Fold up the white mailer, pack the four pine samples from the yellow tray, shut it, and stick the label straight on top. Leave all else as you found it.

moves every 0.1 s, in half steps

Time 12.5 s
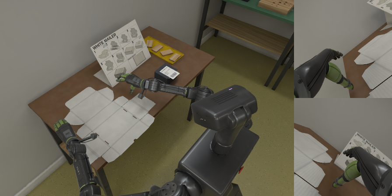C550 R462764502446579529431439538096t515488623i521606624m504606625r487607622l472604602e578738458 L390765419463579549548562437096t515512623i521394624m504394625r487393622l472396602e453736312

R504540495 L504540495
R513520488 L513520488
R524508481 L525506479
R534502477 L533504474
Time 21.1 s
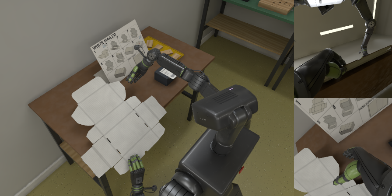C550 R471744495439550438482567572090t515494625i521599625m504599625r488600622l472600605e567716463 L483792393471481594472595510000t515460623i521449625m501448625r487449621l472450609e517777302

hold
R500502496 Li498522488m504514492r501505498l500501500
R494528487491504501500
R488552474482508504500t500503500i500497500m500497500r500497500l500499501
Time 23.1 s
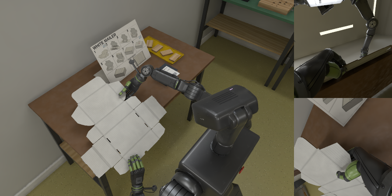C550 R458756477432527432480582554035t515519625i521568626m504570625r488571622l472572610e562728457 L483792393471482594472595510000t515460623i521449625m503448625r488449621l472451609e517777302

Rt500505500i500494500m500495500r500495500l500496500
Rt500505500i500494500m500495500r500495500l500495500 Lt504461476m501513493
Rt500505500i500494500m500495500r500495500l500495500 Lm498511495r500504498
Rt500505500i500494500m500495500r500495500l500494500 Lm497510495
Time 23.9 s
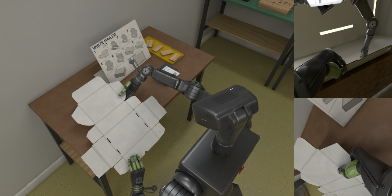C550 R458756477432527432480582554009t515532625i521554626m504558625r488558622l472559610e562728457 L483792393471482594472595510000t515461623i521449625m501448625r487449621l472451609e517777302

Rt500506500m500495500r500495500l501494500
Rt500506500m500495500r500495500l500495500
Rt500502499i500497499r500494500l500496500 Lm501513493l500502499
Rt501519493i499488496m500497498r500492500l500494499
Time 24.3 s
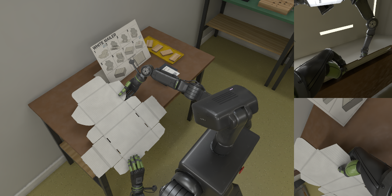C550 R458756477432527432480582553002t515534625i521550626m504552625r488552622l472553610e562728457 L483792393471482594472596510000t516461623i521449625m508448625r487449621l472452609e517777302

Rt504534483i498479490m500493495 Lm499511494
R501498498502500501500t506544474i497475487m501491494 L501498498499500497500m496509495
R503496497509500510500t506542475r501494497l500499500 L503488497491500490500
R508494495519500522500i497474485r501492496 L505476493484500481500m501513493l501502500e521492439
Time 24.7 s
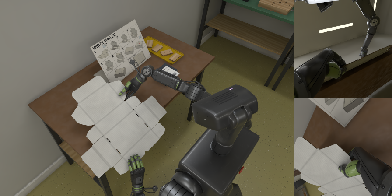C550 R458756477431527433478580555000t516538624i521550625m505550623r487548622l472549609e564730457 L483791393470485594475596507000t515461623i521449625m504448625r487449621l472452609e519777299

R512494490524500528500i496473485m500492496e555534508 L505470491479500475500
R514494486524500528500m499493496r501494497 L507468494479500475500
R515498482524500526500i496471484r502496498 L506468496479500475500
R517504478524500526500 L503468499481500476500
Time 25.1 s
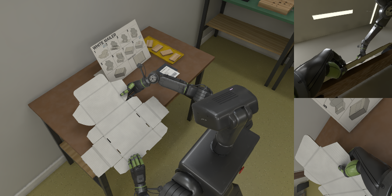C550 R461755475425524439462561570000t517539623i522551626m504549623r488545621l472549609e576737458 L485786391470508595494599490000t515461623i521449625m502449625r487450621l472453609e524774285

R519506473522498527500 L500466500482500478500
R520508469522498526500t503539477 L499468502484498479500
R523500466523496524500 L498478506490498488500
R526490465526496521500
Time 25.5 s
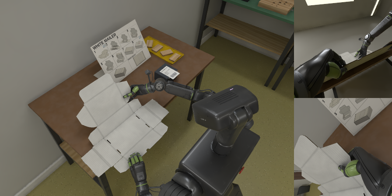C550 R465755472421520442453542578000t517539623i522551626m504550623r488547622l472549609e586744456 L485781391472521594506598480000t515461623i521449624m502449625r487450621l472453609e527771277

R525488467527496519500r501493496
R525490467528494517500 Lt505460476m503513493r501502500l501501499
R527492468529494515500
R527494468529496513500 L497500503
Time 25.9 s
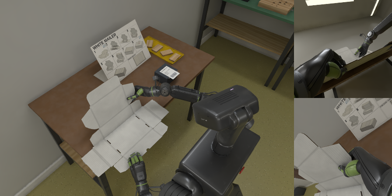C550 R471751466420521444446515583000t517539623i522551626m504550623r487548622l472549609e595747454 L485781391472521594506598480000t514461623i521449624m501449625r488449621l472452609e527771277

R527498468529498513500t503538478m501492496r502491495 Lm504514492r501503499
R528500466529498513500
R528500466529498513500
R528504466528498511500
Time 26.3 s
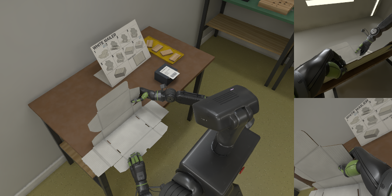C550 R477750460417524449446490583000t517539623i522550626m504550624r487549623l472549609e603750451 L485781391472520594506598480000t515461623i521449624m502449625r488449622l472452609e527771277

R527508468526500510500t502538478m501491494
R527510469526500510500
R526514471527502508500
R526516471527502508500r503489494
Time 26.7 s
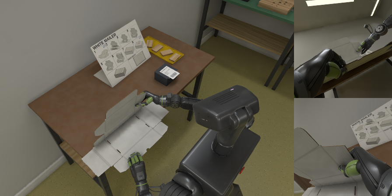C550 R483751455415525454448472581000t516539623i522550626m504551624r486549623l472549609e610754446 L485781391471520594505598480000t515461623i521449624m502449625r488449622l472452609e527771277

R528520472527502508500
R527522474527504508500
R524524477526506510500m501490494r503488493
R521528478526506510500
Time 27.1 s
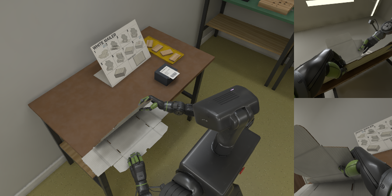C550 R489754449411525462454450573000t516539623i522550625m504551624r486550623l472549609e616759439 L485781391471520594505598481000t515461623i521449624m502449625r488449622l472452609e526771277

R520532480527506508500
R520536482527506508500i496473485r504487492
R519540484525506512500
R518544487523506517500
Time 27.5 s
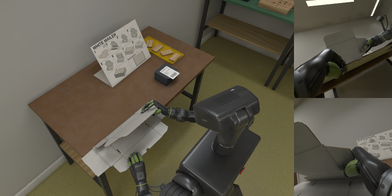C550 R494759445407520469464431563000t516538623i521549625m503550624r484549623l472549609e620761433 L485781391472520594505598481000t515461623i521449624m502449625r488449622l472452609e526771277

R515548489523504519500t502538478r506487492
R512550490521502519500
R506540496514502509500
R499524504502504494500
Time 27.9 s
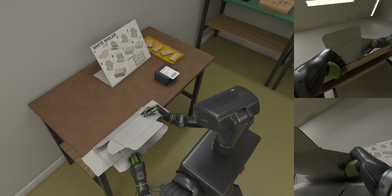C550 R497763443405510471476419554000t516538623i522549625m503551624r487552623l472549609e618764431 L485781391472520594505598481000t515461623i521449624m502449625r488449622l472452609e526771277

R485498516484504475500
R473474526468502460500 Lt506460476i498520489m503515491l500501499
R457462539455496455500
R445456550445492458500 L497502503496500494500
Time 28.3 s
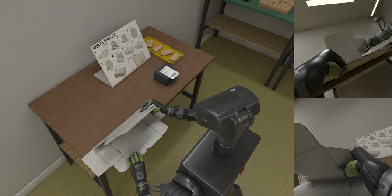C550 R491756448410524464457443570000t516538623i521549625m503550624r487549622l472549609e618761435 L485781391471521594506598480000t515461624i521449624m504449625r488449622l472452608e526771277

R438462556439492462500 L497492503479500475500m501513493r500504498
R433472558438494466500t501538479r502489493 L494482504461500455500
R433484558439496469500 L492476505453500444500m500511494l500502500
R436496555441498469500e432452556 L491478507452500441500m497508496r500504499
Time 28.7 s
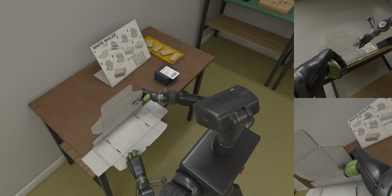C550 R478751460418525448445489583000t516537624i521549625m504549623r487547620l472549609e606751450 L484777392483552584534583456000t515461624i521449624m506448625r487448622l472451609e525768271

R443506549443502470500e435464537 L491482507457500450500
R450510541449504472500 L489486507463500456500i498520490m500513493r501505498
R468506522468504484500t502540478r503493497 L489488507464500459500m501515492r501506497
L489490507466500459500
